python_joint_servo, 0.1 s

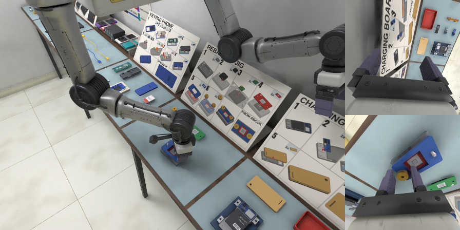R joints 3 3 -36 84 3 -86 150, 345 -51 49, -1 -1 -100, -91 42 0, 38. L joints 31 6 -1 90 6 -99 0, 617 273 329, 38 0 -93, 0 -100 0, 94. Torso joints 598. Base. Camera 683 -358 747, -54 43 -73, 62 79 0
right.servo_j([0.048, 0.045, -0.623, 1.473, 0.059, -1.503, 2.616])
right.gripper.move(0.038)
left.servo_j([0.533, 0.104, -0.009, 1.577, 0.104, -1.723, 0.007])
left.gripper.move(0.094)
torso.move(0.598)
base.move(0.000, 0.000, 0.000)

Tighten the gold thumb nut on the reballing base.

right.servo_j([0.060, 0.062, -0.650, 1.473, 0.079, -1.501, 2.544])
